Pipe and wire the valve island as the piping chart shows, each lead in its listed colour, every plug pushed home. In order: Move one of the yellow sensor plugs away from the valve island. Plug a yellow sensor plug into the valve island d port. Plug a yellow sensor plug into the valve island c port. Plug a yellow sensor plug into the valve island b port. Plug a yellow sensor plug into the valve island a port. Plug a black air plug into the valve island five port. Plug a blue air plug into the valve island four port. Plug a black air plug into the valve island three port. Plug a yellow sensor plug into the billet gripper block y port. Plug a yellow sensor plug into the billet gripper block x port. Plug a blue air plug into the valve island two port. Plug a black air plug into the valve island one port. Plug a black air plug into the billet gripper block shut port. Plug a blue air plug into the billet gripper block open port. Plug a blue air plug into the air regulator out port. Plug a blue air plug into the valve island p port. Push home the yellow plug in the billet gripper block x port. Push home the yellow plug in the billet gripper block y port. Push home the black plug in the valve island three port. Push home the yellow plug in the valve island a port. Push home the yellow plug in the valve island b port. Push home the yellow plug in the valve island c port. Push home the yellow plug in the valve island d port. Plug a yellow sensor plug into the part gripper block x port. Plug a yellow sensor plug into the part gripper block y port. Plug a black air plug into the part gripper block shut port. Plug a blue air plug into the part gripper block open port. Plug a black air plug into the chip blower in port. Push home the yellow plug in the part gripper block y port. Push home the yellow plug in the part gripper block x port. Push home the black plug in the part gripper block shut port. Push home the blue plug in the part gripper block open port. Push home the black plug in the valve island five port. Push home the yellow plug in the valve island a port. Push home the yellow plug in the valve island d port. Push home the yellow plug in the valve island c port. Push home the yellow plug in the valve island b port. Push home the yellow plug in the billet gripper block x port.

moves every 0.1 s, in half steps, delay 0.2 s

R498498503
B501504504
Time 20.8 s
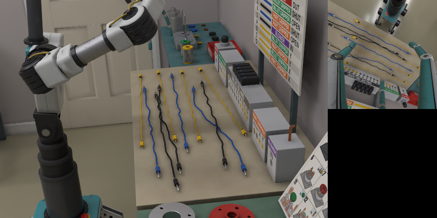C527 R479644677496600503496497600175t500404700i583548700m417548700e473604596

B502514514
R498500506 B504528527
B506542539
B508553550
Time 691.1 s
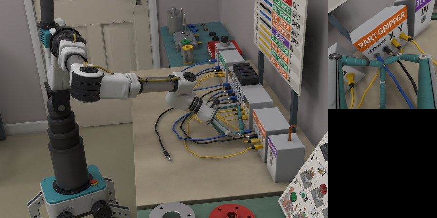C527 R566715606583549475445570456007t500494662i511505667m490508667e431643579

R515496503
R518496502i485493491
R519496503t500506498m514490491
R521498502i485492492
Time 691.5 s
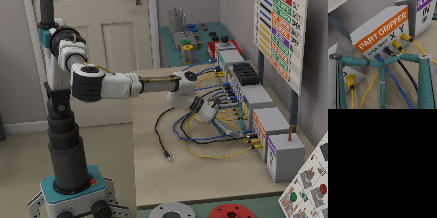C527 R567714606583550474444570456007t500495662i511505667m490508667e432643579

R518498502
R515498503
Rt500505498
Ri486493492
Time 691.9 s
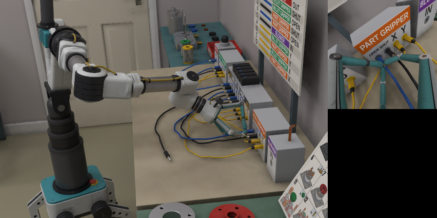C527 R569714606583549475445570456007t500495662i511506667m489508667e433643579

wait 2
Rt500510495i480489488m519487487
R511498502t500513492i476487484m523485483
R509498501m523484483
R506496502
R502496501
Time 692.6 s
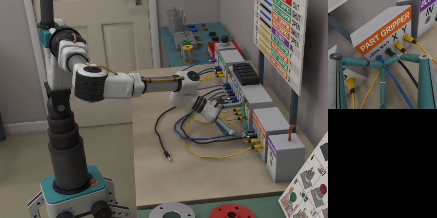C527 R569714606583549475444570456007t500495662i511506667m490509667e434644580

R497496501i476487483
R494496501
hold
R495494504
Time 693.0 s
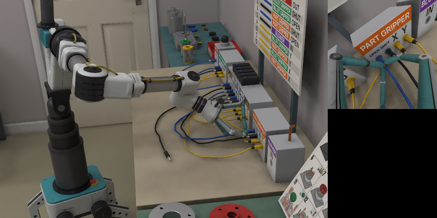C527 R569714606583550475444570456004t500499660i510504667m490507667e433643579

Rt500509497i476488483m524485482
hold
R498494503499500497500i475487481m525485481
hold
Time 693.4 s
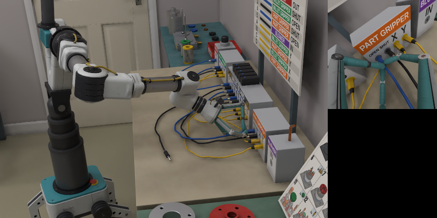C527 R569714606583550474444570456003t500501658i511504668m489507668e433643579

hold
hold
Rt500506499i476488482m524486483
Rt500500504i484492489m516490490
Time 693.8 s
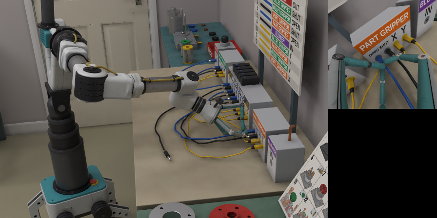C527 R569714606583549474445571456004t500502658i511505669m490507669e433643579

R498494503t500487508i498500496m502498497
R495494504t500481509i504504498m496502498
R487490506t500480509i505505498m495502498e489506495
R469482506t500486506m494503500
R450468507t500497501m494502501
R431452507t500499499i502501500m493502500
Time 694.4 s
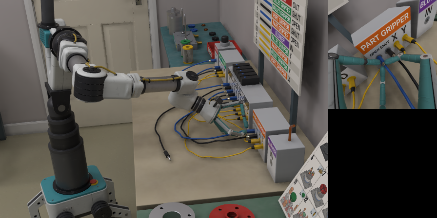C527 R568714606584549474445571455017t500484667i513508667m488508667e432643579

R429442505t500500499
R437444504m499500500
R456460502m502499501
R476478503
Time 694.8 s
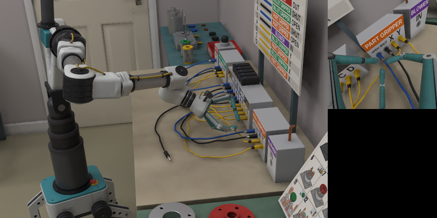C527 R558707607584549474445571456028t500480668i517510668m481511667e423642576

hold
Rm501500500
hold
R497496501
